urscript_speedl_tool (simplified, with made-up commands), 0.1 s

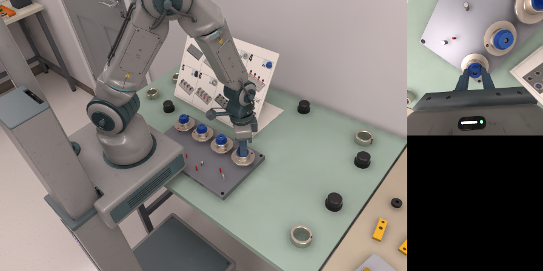R 28 776 754, -1 100 0, -3 0 100, 28. Base. Camera 850, -8 68 73, 99 12 0

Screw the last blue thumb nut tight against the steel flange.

speedl(in_tool([0.000, 0.000, 0.000, 0.00, 0.00, 0.00]), a=5)
rq_move(255)
set_base([0.000, 0.000, 0.00])
